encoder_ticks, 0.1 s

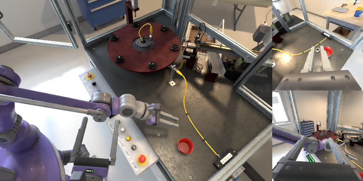R joints 39 -24 99 90 93 92, 337 -158 430, 59 80 -7, 79 -59 -14, 80. L joints -30 29 114 15 27 158, 605 -235 201, 65 -55 -52, -65 -76 0, 18. Torso joints 297. Camera 353 -355 849, 26 47 -84, 83 -55 -4
2496,1774,3175,3075,3104,3099,80,1702,2373,3341,2220,2353,3844,18,297

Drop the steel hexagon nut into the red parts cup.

2495,1775,3176,3075,3104,3099,80,1677,2419,3378,2251,2362,3804,0,297
